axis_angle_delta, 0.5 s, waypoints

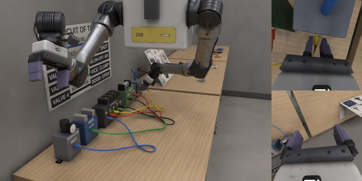R 636 -132 392, 44 20 -87, 90 -9 43, 94. L -338 -205 63, 1 -58 -81, -100 -1 -1, 24. Base. Camera 1178 352 585, -88 -36 -32, -37 93 -2

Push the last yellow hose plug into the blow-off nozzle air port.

right position: 0.0 -0.1 0.0
left position: 0.0 2.1 2.9; gripper: 4.0
base: 0.0 0.0 0.0
